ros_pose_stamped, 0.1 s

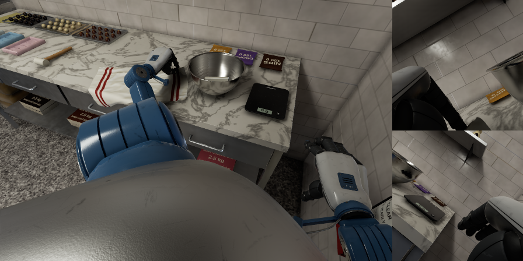R 525 244 58, 33 46 -82, 47 67 57, 136, tips 21 -15 175, 30 149 177, 6 149 178, -18 150 173, -40 147 146. L 344 971 57, 58 41 -71, -45 -56 -70, 0, tips 21 -52 178, 24 -73 178, 9 -63 93, -14 -60 83, -31 -58 75. Camera 85 77 593, 26 62 -74, 92 -38 0
right_pose: {position: {x: 0.5246, y: 0.2444, z: 0.0585}, orientation: {x: 0.289, y: 0.910, z: 0.282, w: 0.093}}
right_gripper: {position: 0.1363}
right_thumb: {thumb_x: 0.0213, thumb_y: -0.0155, thumb_z: 0.1753}
right_index: {index_x: 0.0299, index_y: 0.1485, index_z: 0.1770}
right_middle: {middle_x: 0.0057, middle_y: 0.1491, middle_z: 0.1779}
right_ring: {ring_x: -0.0178, ring_y: 0.1498, ring_z: 0.1727}
right_little: {little_x: -0.0398, little_y: 0.1471, little_z: 0.1458}
left_pose: {position: {x: 0.3444, y: 0.9706, z: 0.0568}, orientation: {x: -0.858, y: 0.342, z: -0.209, w: 0.322}}
left_gripper: {position: 0.0000}
left_thumb: {thumb_x: 0.0213, thumb_y: -0.0515, thumb_z: 0.1776}
left_index: {index_x: 0.0236, index_y: -0.0726, index_z: 0.1783}
left_middle: {middle_x: 0.0089, middle_y: -0.0632, middle_z: 0.0932}
left_ring: {ring_x: -0.0139, ring_y: -0.0599, ring_z: 0.0832}
left_little: {little_x: -0.0309, little_y: -0.0580, little_z: 0.0752}

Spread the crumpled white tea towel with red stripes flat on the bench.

right_pose: {position: {x: 0.5246, y: 0.2445, z: 0.0585}, orientation: {x: 0.289, y: 0.910, z: 0.282, w: 0.093}}
right_thumb: {thumb_x: 0.0212, thumb_y: -0.0154, thumb_z: 0.1753}
right_index: {index_x: 0.0299, index_y: 0.1484, index_z: 0.1770}
right_middle: {middle_x: 0.0056, middle_y: 0.1490, middle_z: 0.1779}
right_ring: {ring_x: -0.0178, ring_y: 0.1497, ring_z: 0.1727}
right_little: {little_x: -0.0398, little_y: 0.1470, little_z: 0.1459}
left_pose: {position: {x: 0.3425, y: 0.9685, z: 0.0481}, orientation: {x: -0.858, y: 0.342, z: -0.209, w: 0.322}}
left_thumb: {thumb_x: 0.0213, thumb_y: -0.0597, thumb_z: 0.1753}
left_index: {index_x: 0.0245, index_y: -0.0653, index_z: 0.1764}
left_middle: {middle_x: 0.0090, middle_y: -0.0634, middle_z: 0.0930}
left_ring: {ring_x: -0.0140, ring_y: -0.0600, ring_z: 0.0833}
left_little: {little_x: -0.0305, little_y: -0.0581, little_z: 0.0751}
